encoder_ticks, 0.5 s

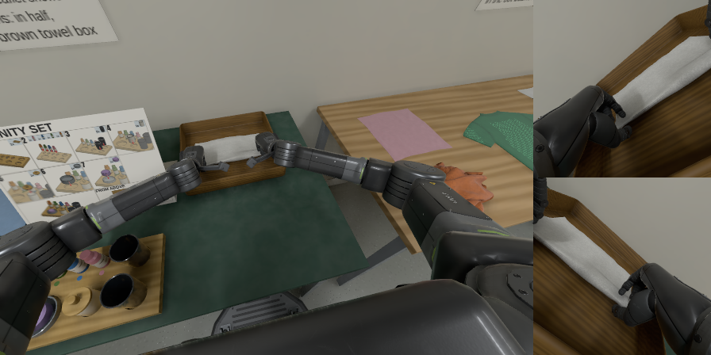R joints 56 32 -77 85 11 -44 65, 611 -109 27, 33 7 -94, 92 20 34, 10, tips 15 29 124, 15 65 125, 7 44 71, -10 40 62, -21 39 58. L joints 56 30 -79 88 4 -59 78, 597 109 26, 34 0 -94, -94 1 -34, 8, tips 15 -31 124, 15 -65 125, 7 -44 71, -10 -40 65, -21 -39 59. Torso joints 331. Base. Head -12 52. Camera 74 -16 595, 59 -13 -80, -21 -98 0
2684,2414,1176,3015,2171,1552,2789,10,15,29,124,15,65,125,7,44,71,-10,40,62,-21,39,58,2685,2387,1148,3054,2098,1382,2937,8,15,-31,124,15,-65,125,7,-44,71,-10,-40,65,-21,-39,59,331,0,0,2048,1911,2640

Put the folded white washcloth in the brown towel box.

2688,2417,1177,3024,2177,1544,2785,11,15,27,124,15,65,125,7,43,75,-10,40,66,-21,39,60,2687,2391,1150,3065,2103,1375,2933,14,15,-26,125,15,-65,125,6,-44,74,-10,-40,66,-21,-39,59,331,0,0,2048,1912,2640
